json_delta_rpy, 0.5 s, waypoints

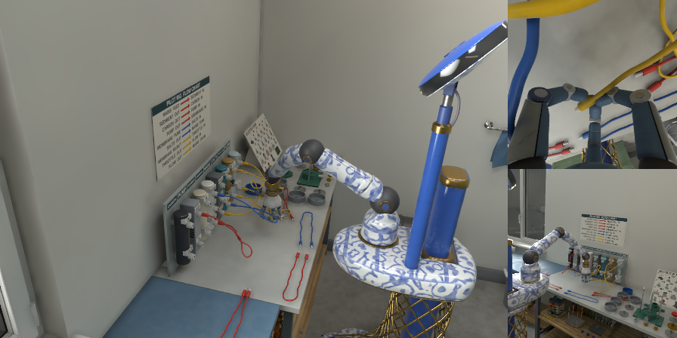R 543 -192 63, 0 -11 -99, -79 -61 6, 8, tips 0 -15 133, 7 7 129, -5 8 129. Base. Camera 174 1535 1158, 23 -87 -43, -96 -27 2

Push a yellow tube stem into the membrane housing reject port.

{"arm": {"position": {"x": 4.1, "y": 13.5, "z": 117.3}, "rotation": {"roll": -1.7, "pitch": -0.4, "yaw": 18.3}, "grip": 0.10, "thumb": {"thumb_x": 0.0, "thumb_y": 25.3, "thumb_z": -21.0}, "index": {"index_x": -23.5, "index_y": -17.0, "index_z": -26.0}, "middle": {"middle_x": 22.1, "middle_y": -18.0, "middle_z": -27.0}}, "base": {"forward": -0.1, "left": 0.1, "turn_left": 0.0}}
